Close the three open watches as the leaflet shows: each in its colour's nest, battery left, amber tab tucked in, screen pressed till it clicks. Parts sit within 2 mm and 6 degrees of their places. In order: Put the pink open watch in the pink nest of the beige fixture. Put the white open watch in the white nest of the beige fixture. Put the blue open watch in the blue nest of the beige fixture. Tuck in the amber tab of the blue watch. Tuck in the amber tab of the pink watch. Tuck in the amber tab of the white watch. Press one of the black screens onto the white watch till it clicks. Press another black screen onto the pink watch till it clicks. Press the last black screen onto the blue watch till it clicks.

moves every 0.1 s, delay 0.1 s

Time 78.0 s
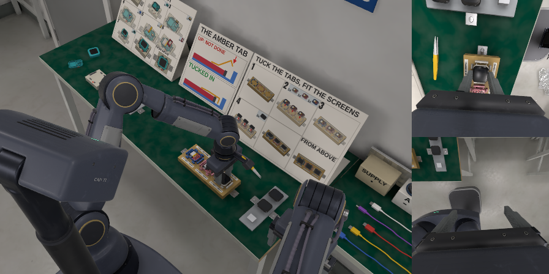C549 R549702339500600499575500434110e515642269 L515761432500600500429500430035e450660425

hold
hold
hold
L499503500
L499505500
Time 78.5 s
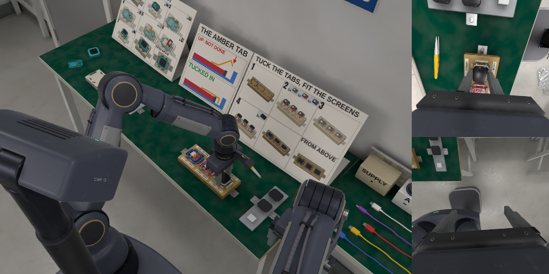C549 R549702339500600500575500434110e515642269 L515760432500600500429500430035e449660425

hold
L498501500
hold
hold
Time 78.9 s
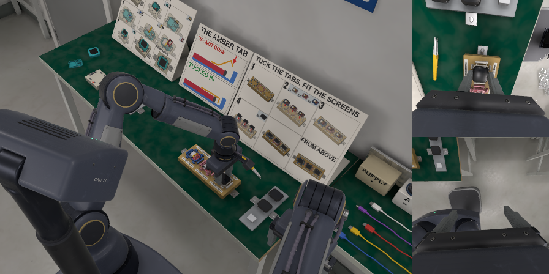C549 R549702339500600500575500434110e515642269 L515762432500600500428500430035e450660425

L499500500500500501514
L499500500500500501511
hold
hold
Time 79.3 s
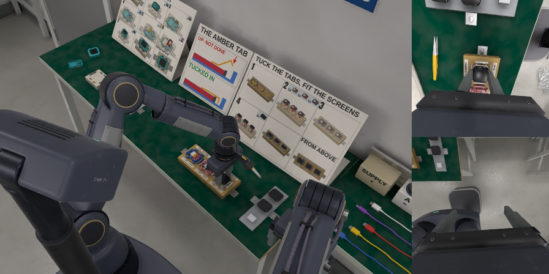C549 R549702339500600500575500434110e515642269 L515762432499600500428499430035e450660425

hold
hold
L499498499
L499497499
L501494498
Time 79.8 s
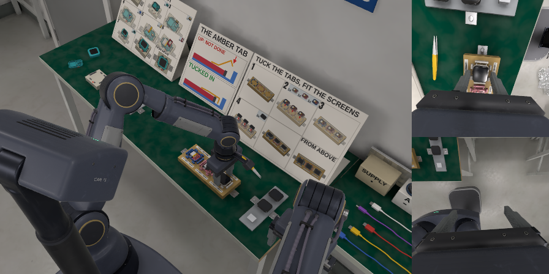C549 R549702339500600500575500434110e515642269 L515762432499600500428499430046e450660425

L505491496
L515490489
L528493480
L539496472
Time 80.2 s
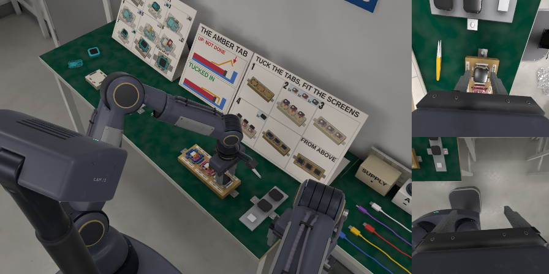C549 R549702339500600500575500434110e515642269 L518759430499600500428499430046e452660424

L546499467
L545501467
L542502470500499499500
L533504476
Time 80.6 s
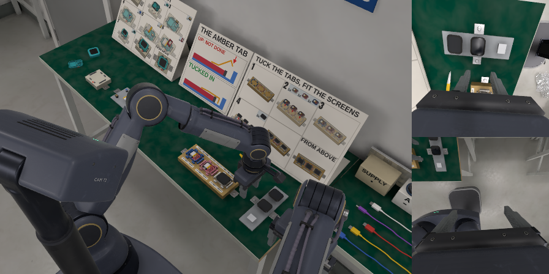C549 R549702339500600500575500434110e515642269 L537758417499600500428499430046e467665418

L518507486
L508508494
L502506499
hold
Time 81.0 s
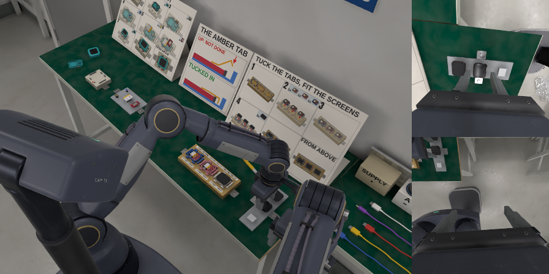C549 R549702339500600500575500434110e515642269 L547761409499600500429499429046e476670414

hold
L499500500
hold
hold
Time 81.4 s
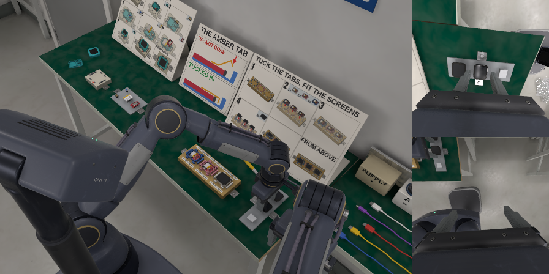C549 R549702339500600500575500434110e515642269 L547762409500600500429500429046e477670414

hold
L498503500500501500500
L498507501
L498509502500501500500
L498507501e501506504
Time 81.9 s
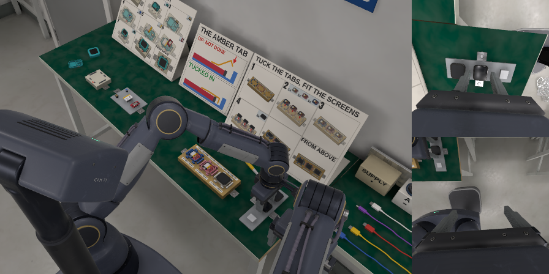C549 R549702339500600500575500434110e515642269 L547764410499600500428499430046e477671414

L499504500e500504504
hold
hold
hold
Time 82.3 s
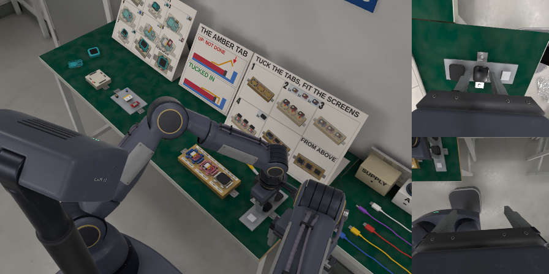C549 R549702339500600500575500434110e515642269 L547766410500600500428500431046e477672416

L499499500500500500484
hold
hold
hold
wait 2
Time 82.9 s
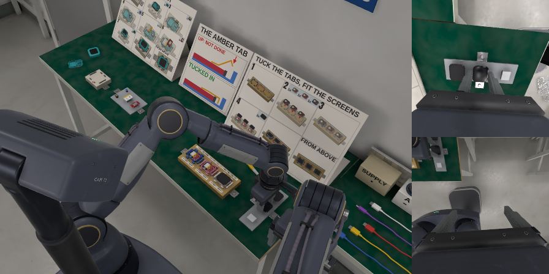C549 R549702339500600500575500434110e515642269 L547766410500600500428499431035e477672416

hold
L499496500
L498491500
L495482502
L490477506
L479480515
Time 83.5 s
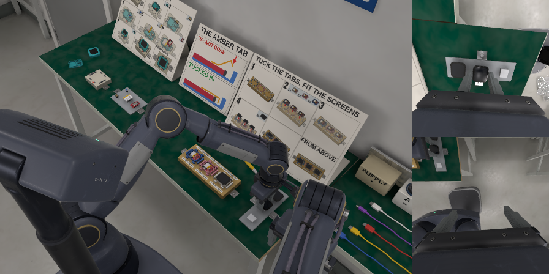C549 R549702339500600500575500434110e515642269 L546762410500600500428500431035e476670416

L467488524
L459494530
L455498532
L454499533
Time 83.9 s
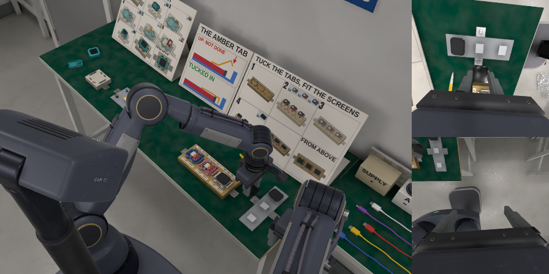C549 R549702339500600500575500434110e515642269 L534756420500600500428500431035e463663420

L455500533
L459500530
L464501526
L475503517
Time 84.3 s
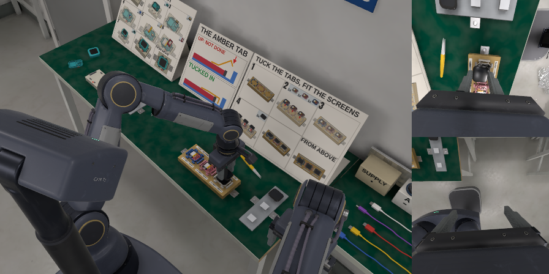C549 R549702339500600500575500434110e515642269 L515756434500600500428500431035e448659425

L486504509
L494503503
hold
hold
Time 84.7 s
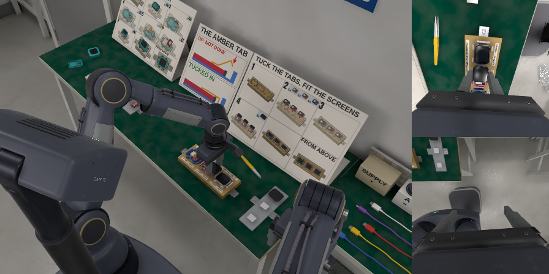C549 R549702339500600500575500434110e515642269 L508758440500600500428500431035e443658426

L500500500500499500500
hold
hold
hold
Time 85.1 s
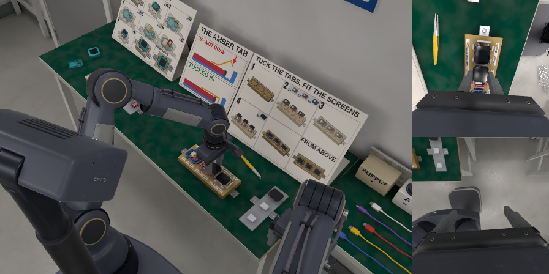C549 R549702339500600500575500434110e515642269 L508758440500600500429499430035e443658426

L496499502
L493499505
L490501509
L488503511
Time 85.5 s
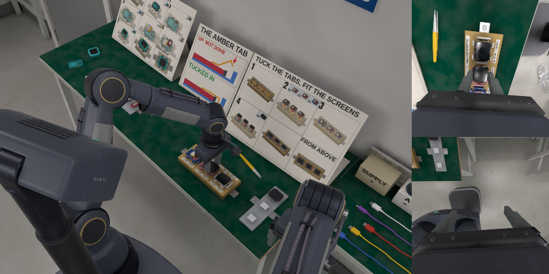C549 R549702339500600500575500434110e515642269 L506758441500600500429499430035e442658426

L491507507
L496509502
L499507500
L500505500
